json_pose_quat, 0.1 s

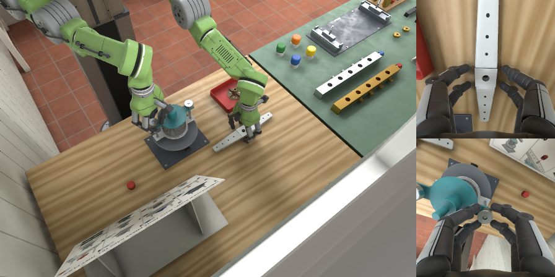R 514 -69 177, 0 0 -100, 38 -93 0, 17, tips 18 -16 147, 18 17 146, -18 16 146, -18 -16 147. L 624 215 15, 0 0 -100, 100 0 0, 56, tips 18 36 147, 18 -36 147, -18 -36 147, -18 36 147. Base. Camera 1019 -218 901, -43 30 -85, 58 82 0
{"right": {"position": [0.514, -0.069, 0.177], "rotation": [0.001, 0.981, 0.192, 0.000], "gripper": 0.017, "thumb": [0.018, -0.016, 0.147], "index": [0.018, 0.017, 0.146], "middle": [-0.018, 0.016, 0.146], "ring": [-0.018, -0.016, 0.147]}, "left": {"position": [0.624, 0.215, 0.015], "rotation": [0.001, 0.705, 0.709, 0.000], "gripper": 0.056, "thumb": [0.018, 0.036, 0.147], "index": [0.018, -0.036, 0.147], "middle": [-0.018, -0.036, 0.147], "ring": [-0.018, 0.036, 0.147]}, "base": [0.000, 0.000, 0.000]}

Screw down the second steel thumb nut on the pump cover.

{"right": {"position": [0.514, -0.069, 0.178], "rotation": [0.001, 0.982, 0.189, 0.000], "gripper": 0.014, "thumb": [0.018, -0.013, 0.147], "index": [0.018, 0.015, 0.146], "middle": [-0.018, 0.014, 0.146], "ring": [-0.018, -0.013, 0.147]}}
